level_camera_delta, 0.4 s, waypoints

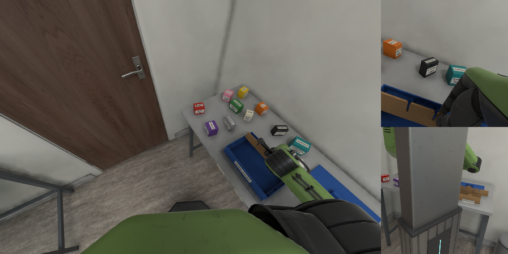R 354 584 251, -5 96 26, 92 -6 40, 0, tips 15 40 124, 16 53 126, 6 45 63, -10 43 56. Base. Head -3 56. Camera 697, 0 83 56, 100 0 0

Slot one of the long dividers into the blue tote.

R499509500500500500500t501510497i501490496r500500500 B500500500
